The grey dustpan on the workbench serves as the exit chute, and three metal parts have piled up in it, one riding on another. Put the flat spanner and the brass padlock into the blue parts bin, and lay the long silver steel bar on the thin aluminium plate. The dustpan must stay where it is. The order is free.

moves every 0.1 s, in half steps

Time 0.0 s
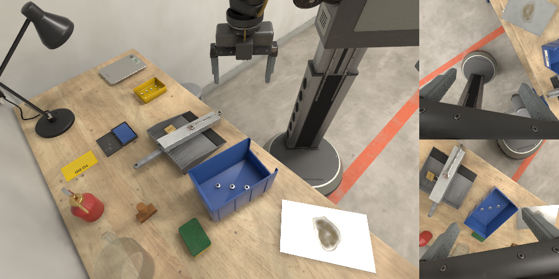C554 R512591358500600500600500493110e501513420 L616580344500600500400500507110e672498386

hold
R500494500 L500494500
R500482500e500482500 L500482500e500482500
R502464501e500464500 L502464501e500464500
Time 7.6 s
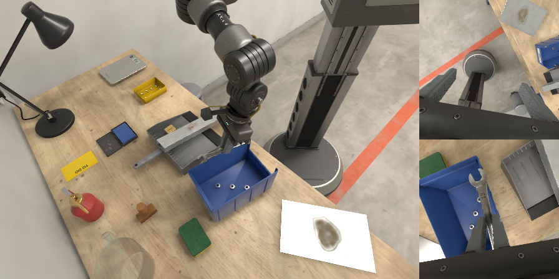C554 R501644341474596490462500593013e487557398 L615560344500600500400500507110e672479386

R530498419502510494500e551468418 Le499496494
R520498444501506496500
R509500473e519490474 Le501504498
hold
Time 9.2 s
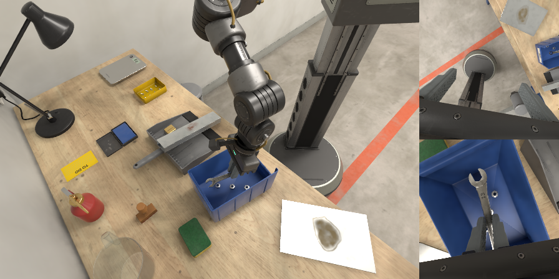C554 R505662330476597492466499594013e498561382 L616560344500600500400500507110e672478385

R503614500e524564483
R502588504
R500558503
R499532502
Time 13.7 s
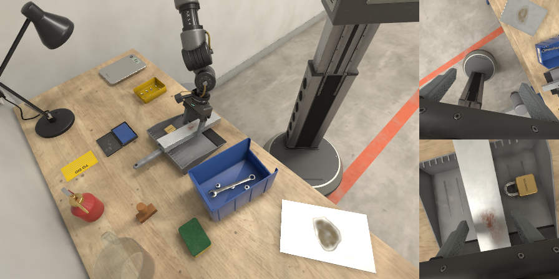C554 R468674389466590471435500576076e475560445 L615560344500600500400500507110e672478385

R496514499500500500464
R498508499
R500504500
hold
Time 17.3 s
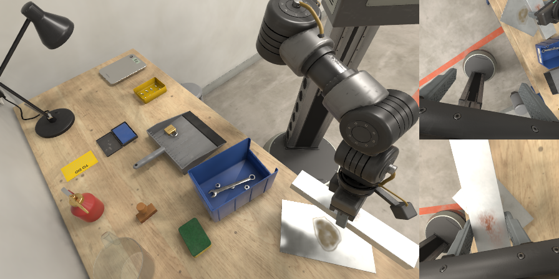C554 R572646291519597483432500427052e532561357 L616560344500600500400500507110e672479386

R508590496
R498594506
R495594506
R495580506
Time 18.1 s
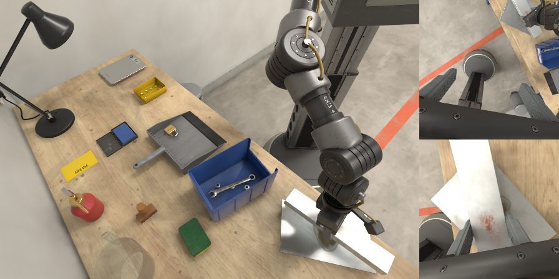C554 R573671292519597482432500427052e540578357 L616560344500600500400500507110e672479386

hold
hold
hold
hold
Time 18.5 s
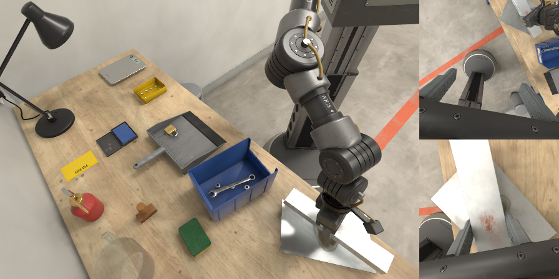C554 R572671292519597482432500427052e540578357 L615560344500600500400500507110e672479386

R500494503
hold
hold
hold
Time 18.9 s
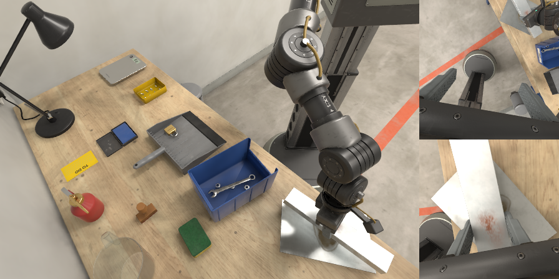C554 R572671292519597482432500427052e539578357 L615560344500600500400500507110e672479386

hold
hold
R498512499
R495530496
R493542497
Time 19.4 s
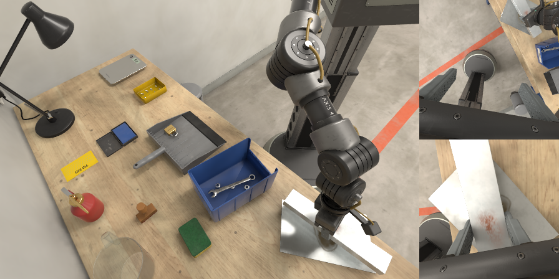C554 R572674292519597482432500427052e541580357 L615560344500600500400500507110e672479386

R491536495
R496528499500498500500
R497522500502498501522
R500510503
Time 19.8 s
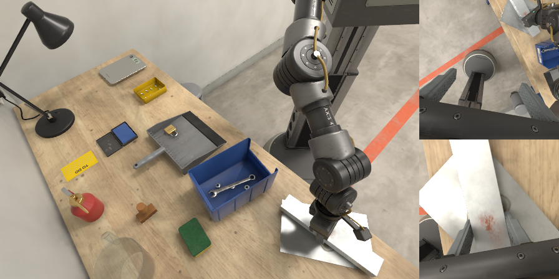C554 R571681291519597483433501426052e546584357 L615560344500600500400500507110e672479386

R500502503499502502500
hold
hold
hold
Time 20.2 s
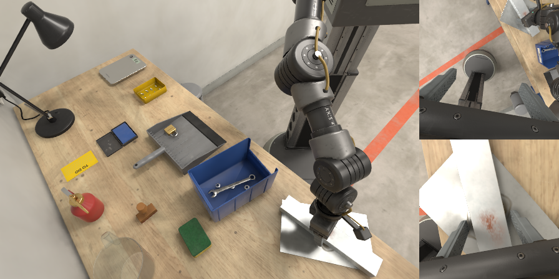C554 R571681291519597482432500427074e546585357 L616560345500600500400500507110e672479386

hold
hold
hold
hold
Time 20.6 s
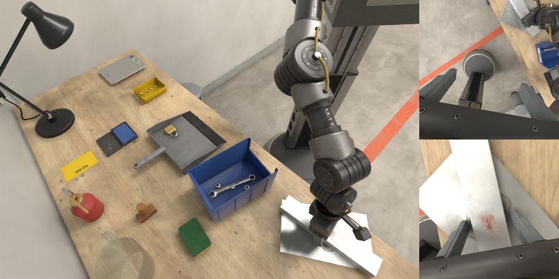C554 R571682291519597483432500427074e546585357 L616560344500600500400500507110e672479386

hold
hold
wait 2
R498500499
hold
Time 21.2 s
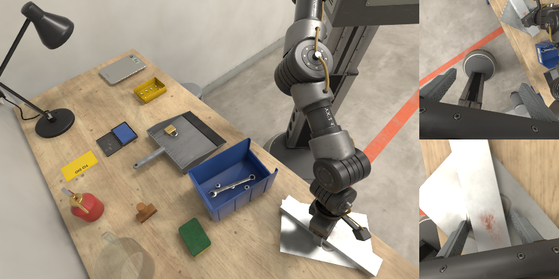C554 R571682291519597483432500427074e546585357 L616560344500600500400500507110e672479386

hold
hold
R499478502
R499452502
R500414500
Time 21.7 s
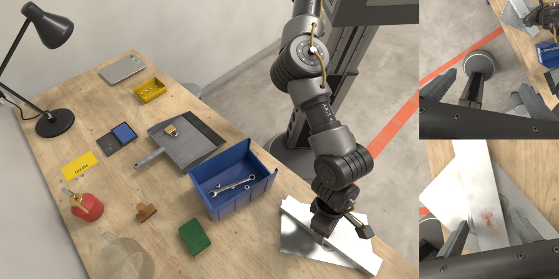C554 R570676291518597482432500427074e543582357 L616560344500600500400500507110e672479386

R502388504
R503368503
R497366507
R465388534
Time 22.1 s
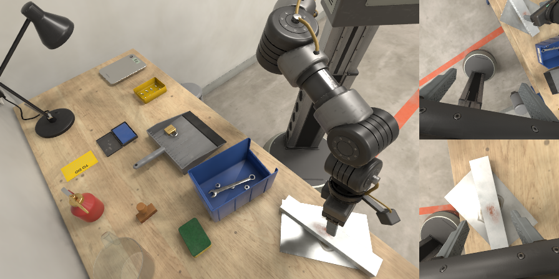C554 R570651292518597482432499427074e533567357 L616560344500600500400500507110e672479386

R429422563503500500491
R403458586504502501500
R398480592e393478576
R397496597503502500500
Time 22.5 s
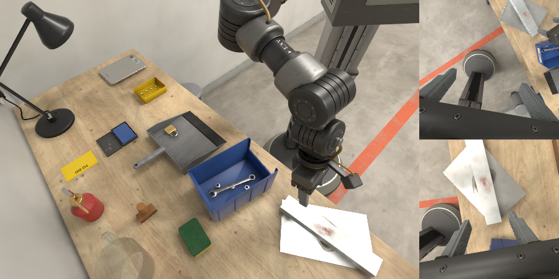C554 R551642308518597483431500427065e512560369 L615560344500600500400500507110e672478386

R395500598503502500500
R395506595503502503500
R393502591503502503500
R394502590
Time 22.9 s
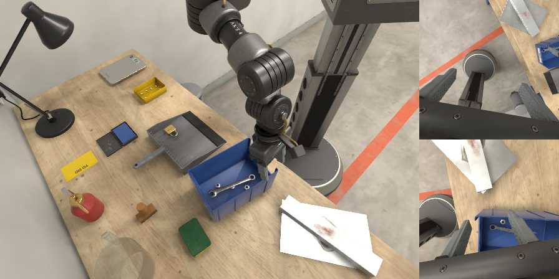C554 R533643324516597483430499428065e494558387 L616560344500600500400500507110e672478385

R390500591503504500500
R389500593
R389498593503504503500
R391502594
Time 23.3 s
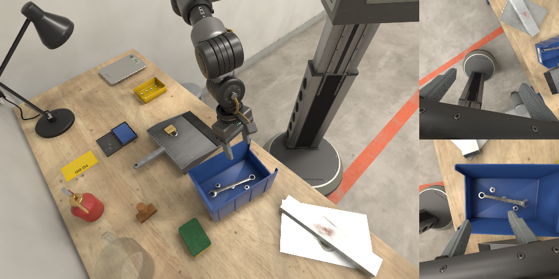C554 R508643344515598484428500430065e482557408 L615560344500600500400500507110e672478385

R389504596503502503500
R391502594
R393496588502504501500
R393500588502504501500
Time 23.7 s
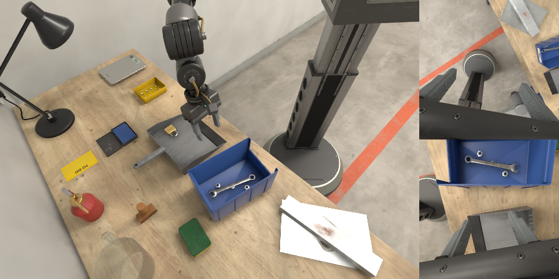C554 R488643360514598485428500431065e476556429 L616560344500600500400500507110e672478385

R392510590
R393528591503502503500
R400542589
R403556586503504503500
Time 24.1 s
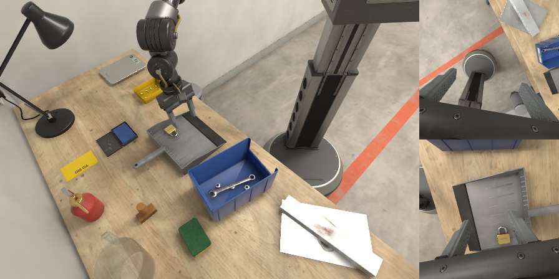C554 R464649380513598486426500432065e475556441 L616560344500600500400500507110e672478385

R408564580
R410572579
R414572578500502503500
R430554562
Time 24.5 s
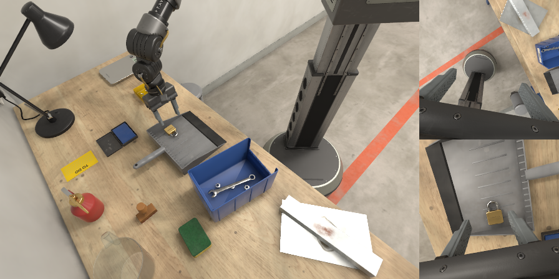C554 R447663395512598487425501434065e475559442 L615560344500600500400500507110e672478385

R450534540
R476514517
hold
hold
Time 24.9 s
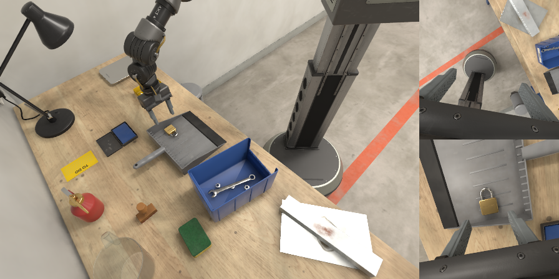C554 R442666399512598487425500434065e476561440 L615560344500600500400500507110e672478385

hold
R500500500
R501512498500500500495
R505532494500502500500
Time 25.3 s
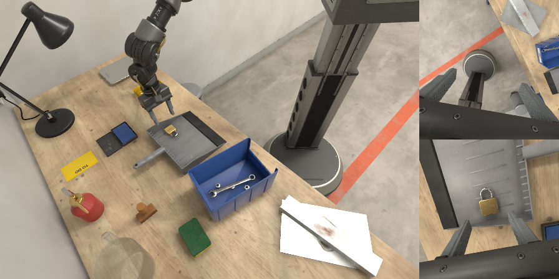C554 R442666399512598487425500434065e476561440 L616560344500600500400500507110e672478385

R509550489
R511560486500502500500
R510558488502502501500
R509544492
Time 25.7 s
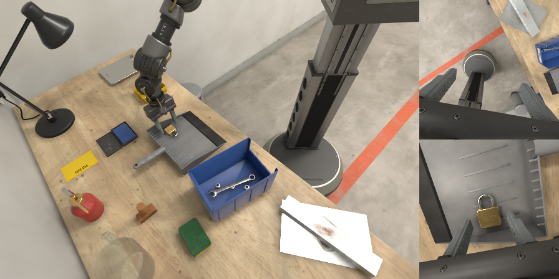C554 R444679396511599487424501435060e477567434 L615560344500600500400500507110e672478385

R507528495
R504518498
R501510498499500502469
hold
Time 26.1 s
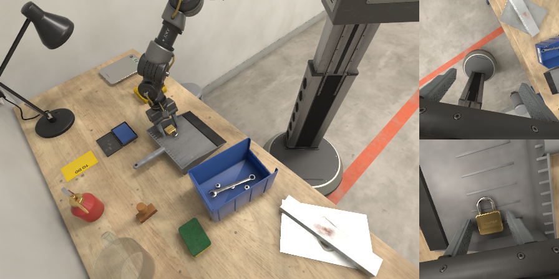C554 R444682396511599487424500435059e477570431 L615560344500600500400500507110e672478385

R500500500500500500500
hold
hold
hold
R501490498
